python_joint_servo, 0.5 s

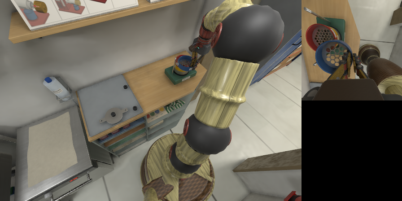R joints 42 8 16 91 1 65 39, 449 -369 217, 1 1 -100, -99 -15 -1, 6. Torso joints 178. Base. Camera 36 156 775, 47 -24 -85, -46 -89 0
arm.servo_j([0.732, 0.146, 0.285, 1.583, 0.016, 1.127, 0.678])
arm.gripper.move(0.006)
torso.move(0.178)
base.move(0.000, 0.000, 0.000)

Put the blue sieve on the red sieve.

arm.servo_j([0.708, 0.364, 0.229, 1.335, 0.010, 1.202, 0.701])
arm.gripper.move(0.000)
